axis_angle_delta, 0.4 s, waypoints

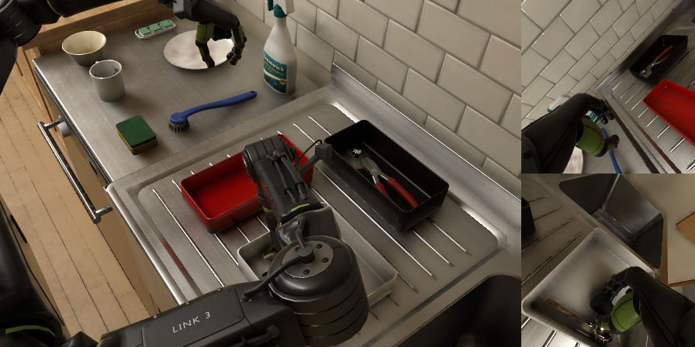R 478 -109 919, 3 19 -98, 1 -98 -19, 30, tips 15 16 124, 24 64 125, 6 59 126, -10 40 66, -22 39 59. L 558 262 1104, -1 0 -100, -98 20 1, 28, tips 16 -25 124, 24 -68 125, 6 -68 125, -10 -40 66, -21 -39 60. Camera 143 -501 1688, 38 57 -73, 83 -56 -2

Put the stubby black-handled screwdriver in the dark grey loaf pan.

right position: 0.0 0.1 0.0; gripper: 1.2; thumb: 0.3 3.7 -1.0; index: -0.3 -1.7 -0.6; middle: -0.1 -1.6 -0.9; ring: 0.0 0.0 -0.5; little: 0.1 0.0 -0.3
left position: 0.0 0.0 0.0; gripper: 2.8; thumb: 0.0 0.0 0.0; middle: 0.0 0.0 0.0; ring: 0.0 0.0 0.0; little: 0.0 0.0 0.0
